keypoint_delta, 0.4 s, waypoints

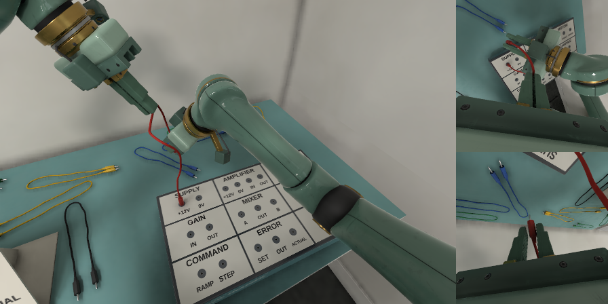R -132 341 360, -58 76 30, -46 0 -89, 16. L -142 195 306, 46 88 10, 87 -43 -24, 2. Base. Head -7 45. Camera 525, 0 71 70, 100 0 0

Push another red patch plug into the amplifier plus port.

R500500499492500486507500515 L500500500496502501504498499 B500500500
